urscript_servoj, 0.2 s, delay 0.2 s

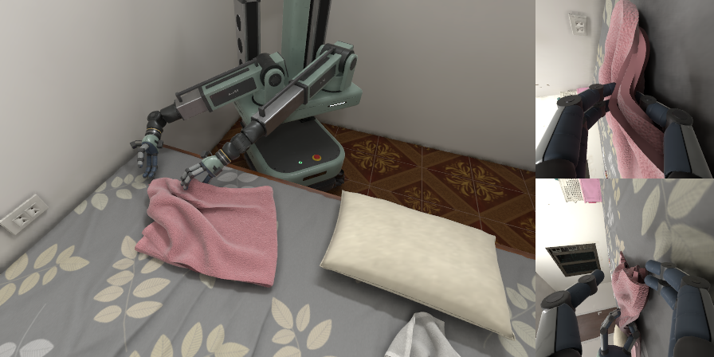R joints 95 74 95 81 -69 77, 230 -753 63, 90 -37 -24, -22 9 -97, 56, tips 0 -37 145, 12 36 146, -12 35 146. L joints -64 80 224 -136 20 132, 375 -619 58, 18 -90 -40, -8 39 -92, 14, tips 0 15 144, 12 -16 145, -12 -15 145. Torso joints 193. Camera 1068 -612 775, -63 28 -73, 39 92 1
servoj([1.6503, 1.2847, 0.095, 1.4148, -1.2115, 1.3483]) # right
rq_move(143) # right
set_thumb([0.000, -0.037, 0.145]) # right
set_index([0.012, 0.036, 0.146]) # right
set_middle([-0.012, 0.035, 0.146]) # right
servoj([-1.1131, 1.3970, 0.224, -2.3754, 0.3416, 2.2974]) # left
rq_move(227) # left
set_thumb([0.000, 0.015, 0.144]) # left
set_index([0.012, -0.016, 0.145]) # left
set_middle([-0.012, -0.015, 0.145]) # left
set_torso([0.193])

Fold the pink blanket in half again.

rq_move(142) # right
set_thumb([0.000, -0.037, 0.146]) # right
set_middle([-0.012, 0.036, 0.147]) # right
servoj([-1.1070, 1.3903, 0.220, -2.2386, 0.3295, 2.1565]) # left
rq_move(255) # left
set_thumb([0.000, 0.000, 0.138]) # left
set_index([0.012, -0.004, 0.141]) # left
set_middle([-0.012, -0.003, 0.142]) # left
